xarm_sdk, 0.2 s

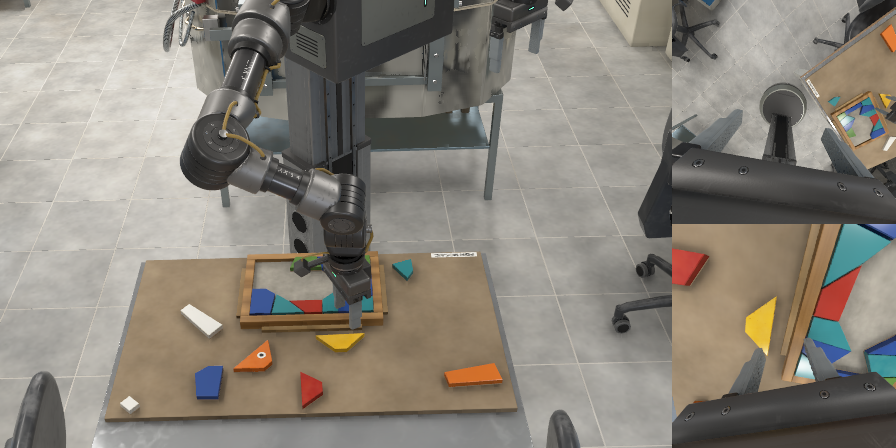R 399 -394 63, 0 0 -100, -97 26 0, 54. L 379 78 438, 0 0 -100, 0 -100 0, 110. Base. Camera 1272 -1156 1172, -60 51 -61, 66 75 -2
right.set_servo_cartesian([399.2, -394.1, 63.4, 179.8, 0.1, -105.1])
right.set_gripper_position(421)
left.set_servo_cartesian([378.7, 78.4, 437.5, 180.0, 0.0, 0.1])
left.set_gripper_position(850)
base.move(0.0, 0.0, 0.0)

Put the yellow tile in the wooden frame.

right.set_servo_cartesian([416.9, -424.0, 58.9, 179.8, 0.1, -123.3])
left.set_servo_cartesian([378.9, 78.7, 437.3, 180.0, 0.0, 0.1])
base.move(0.0, -0.1, 0.0)
